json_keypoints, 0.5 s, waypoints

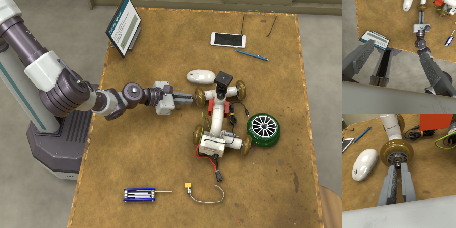R 621 -206 828, 89 25 -38, 27 -96 -1, 11. L 510 -71 1290, 0 0 -100, 0 -100 0, 104. Camera 629 -891 1896, -6 50 -86, 100 8 -2
{"right": {"points": [514.5, -236.8, 873.5, 616.9, -191.5, 827.7, 625.3, -221.1, 827.4]}, "left": {"points": [509.9, -70.9, 1410.4, 509.6, -132.6, 1290.2, 509.7, -8.6, 1290.5]}}

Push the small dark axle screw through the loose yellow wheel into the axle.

{"right": {"points": [523.3, -233.2, 872.7, 627.7, -194.4, 827.0, 633.0, -213.7, 827.0]}, "left": {"points": [509.8, -70.5, 1410.3, 509.7, -132.4, 1290.2, 509.7, -8.4, 1290.4]}}
